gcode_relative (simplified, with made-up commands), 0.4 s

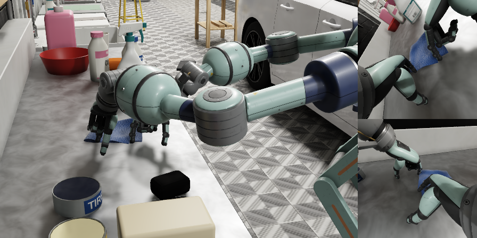R 589 292 915, -18 53 -83, 97 25 -5, 53, tips 15 0 124, 16 92 125, 7 44 74, -10 40 66. L 676 385 919, 12 25 -96, -77 64 7, 53, tips 15 0 124, 14 -93 125, 6 -44 74, -10 -40 66. Camera -75 1180 1419, 50 -78 -37, -85 -53 -1

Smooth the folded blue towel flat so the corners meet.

T1 G91 G1 X0.0 Y0.0 Z0.0 A0.0 B0.0 C0.0 S53.7
T2 G91 G1 X10.2 Y7.1 Z0.3 A0.0 B0.0 C0.0 S53.2
